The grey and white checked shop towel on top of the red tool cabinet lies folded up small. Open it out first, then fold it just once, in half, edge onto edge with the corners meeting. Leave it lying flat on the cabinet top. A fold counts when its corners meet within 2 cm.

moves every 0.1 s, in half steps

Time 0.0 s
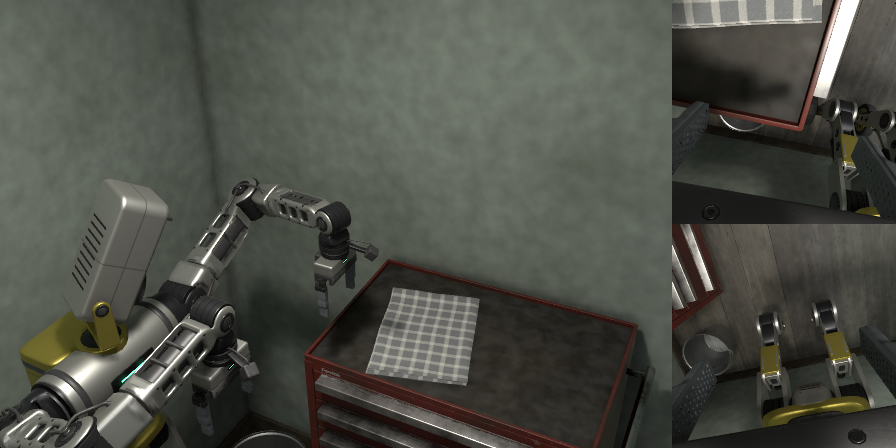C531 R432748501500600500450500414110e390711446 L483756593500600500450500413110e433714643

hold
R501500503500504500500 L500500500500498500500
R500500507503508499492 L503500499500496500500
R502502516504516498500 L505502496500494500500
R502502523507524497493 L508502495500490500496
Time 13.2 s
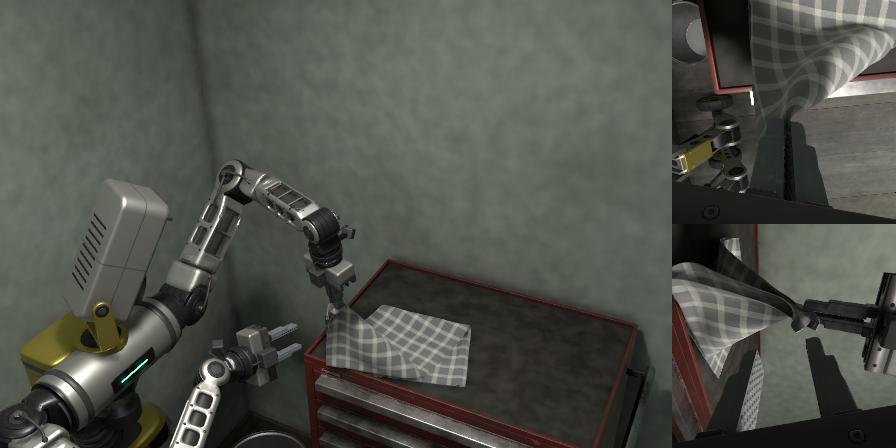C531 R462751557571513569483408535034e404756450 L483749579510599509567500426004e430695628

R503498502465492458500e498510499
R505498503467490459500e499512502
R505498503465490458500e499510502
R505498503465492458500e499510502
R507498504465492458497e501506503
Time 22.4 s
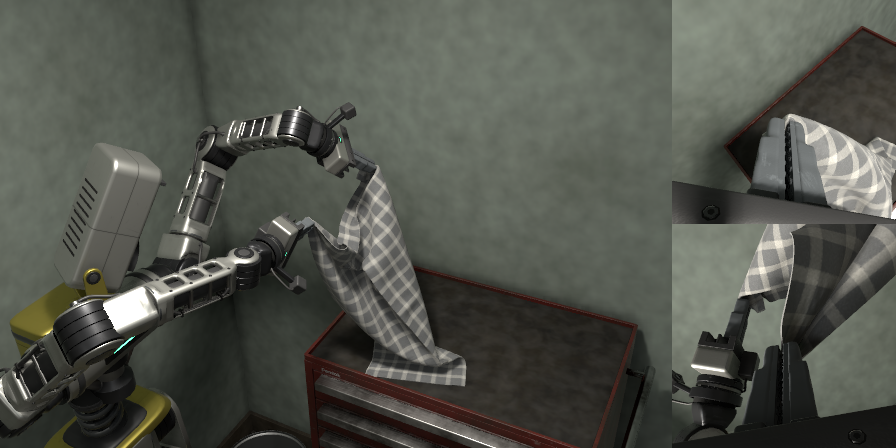C531 R472687567551510585461591512002e391675472 L506678610571560537516538409002e419675634

R506450494495500463500 L526456533520510484500
R506450494493500462500 L527456532520510484500
R506450494492500464500 L527458532519508486500
R506450494491502466500 L525458531519506486500
R506450494491502466500 L524458530519508486500
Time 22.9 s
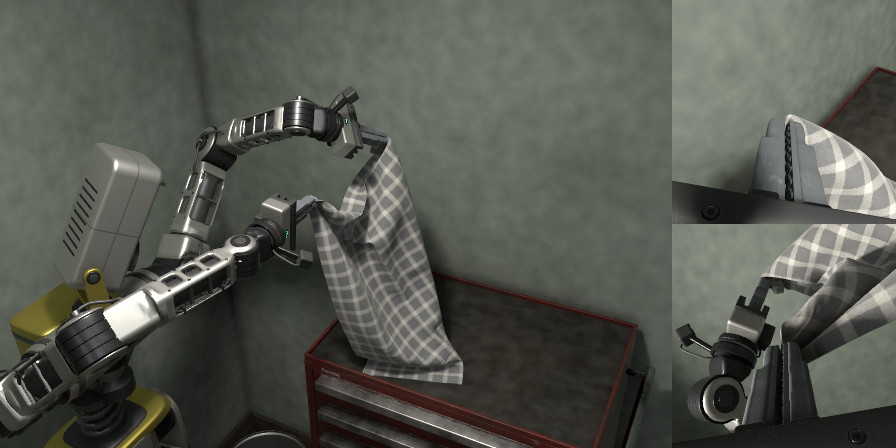C531 R474673566553499585494600505002e393678469 L514667619581543541515552416002e419677636

R506448494490502465500 L524456530519508489500
R506450494490504465500 L523456527519506489500
R506450494488504466500 L524458522519504489500
R507452493486506467500 L522458521520504487500
R506452494486506467500 L522458521519504489500
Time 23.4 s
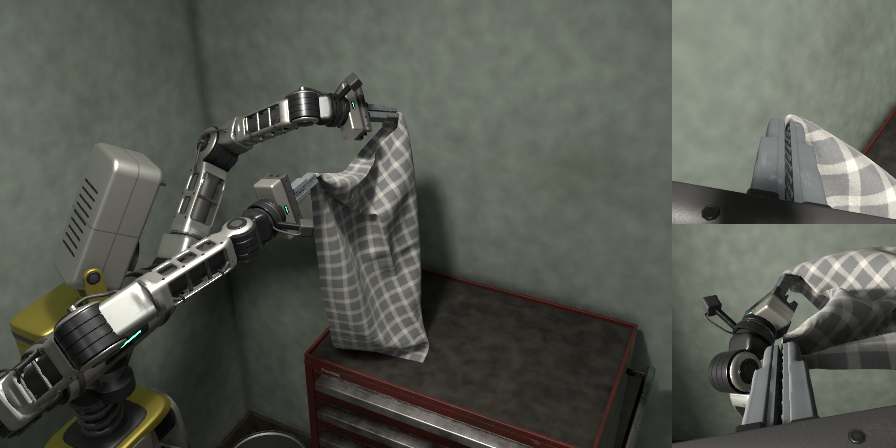C531 R476660564555491583526596493002e392676471 L520655625587526542517565426002e419677636

R506454494486508467500 L520458520518504488500
R507456493487508468500 L521460516518504488500
R508456491488508466500e496492514 L522462514516504489500
R508456491488508466500e496494514 L522462514516504489500
R507458493486510467500 L519464515516502489500
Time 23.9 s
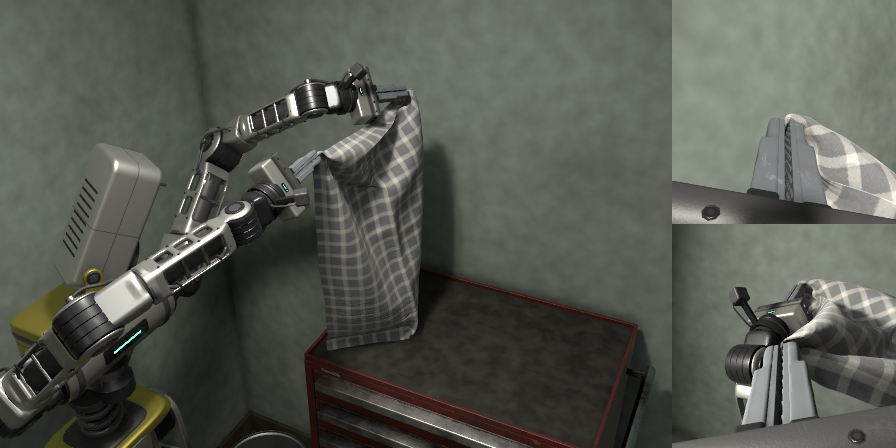C531 R478648562557483580553582479002e391674475 L526645630590511542521574436002e421677634

R507460493487510468500 L517466511516502489500
R505460492488510466500 L518466509516502489500
R507464490488512466500 L518466509515500488500
R509466489487514468500e501498510 L516468508515500488500
R508468491488512471500 L513472506514500490500
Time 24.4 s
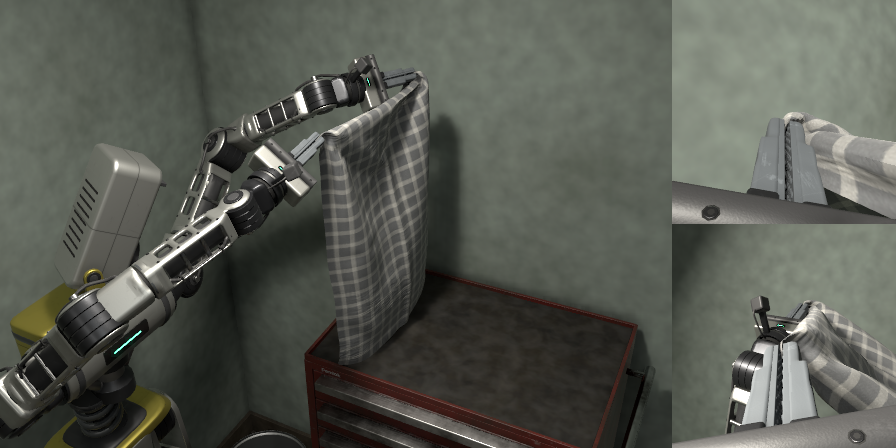C531 R480638559560475576571560463002e392675477 L530636632591496542528580447002e423676633

R503470495490510475500 L511476505513500492500
R503478495493508481500 L509482504509500494500
R506486494496506488500 L508488503505500496500
R502494497498504492500
hold
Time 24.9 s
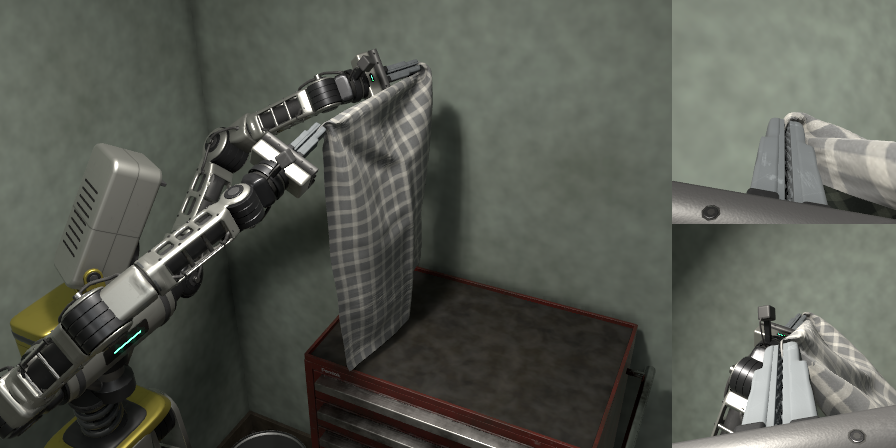C531 R481634559561471574576547456002e393675479 L532632633591490541531582451002e424676631

hold
hold
hold
hold
hold
